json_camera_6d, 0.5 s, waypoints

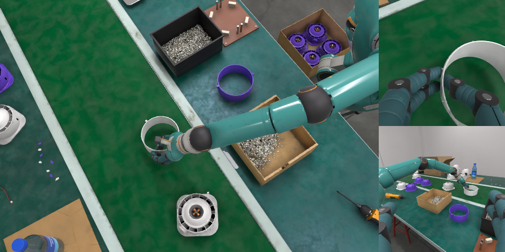R 368 -573 1054, -35 91 -22, -93 -31 20, 126, tips 0 -75 146, 12 74 147, -12 74 147. L -105 85 1138, -60 22 77, 13 -92 36, 0, tips 0 7 145, 12 -6 146, -12 -7 146. Camera 1146, -7 -37 -93
{"right": {"position": [0.368, -0.573, 1.054], "rotation": [-0.116, -0.279, -0.953, -0.929, -0.309, 0.204], "gripper": 0.126, "thumb": [0.000, -0.075, 0.146], "index": [0.012, 0.074, 0.147], "middle": [-0.012, 0.074, 0.147]}, "left": {"position": [-0.105, 0.085, 1.138], "rotation": [-0.791, -0.314, -0.525, 0.129, -0.925, 0.358], "gripper": 0.000, "thumb": [0.000, 0.007, 0.145], "index": [0.012, -0.006, 0.146], "middle": [-0.012, -0.007, 0.146]}}

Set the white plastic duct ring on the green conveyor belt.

{"right": {"position": [0.368, -0.573, 1.054], "rotation": [-0.116, -0.280, -0.953, -0.929, -0.309, 0.204], "gripper": 0.126, "thumb": [0.000, -0.075, 0.146], "index": [0.012, 0.074, 0.147], "middle": [-0.012, 0.074, 0.147]}, "left": {"position": [-0.103, 0.094, 1.161], "rotation": [-0.791, -0.313, -0.525, 0.129, -0.925, 0.358], "gripper": 0.000, "thumb": [0.000, 0.005, 0.144], "index": [0.012, -0.004, 0.146], "middle": [-0.012, -0.006, 0.146]}}
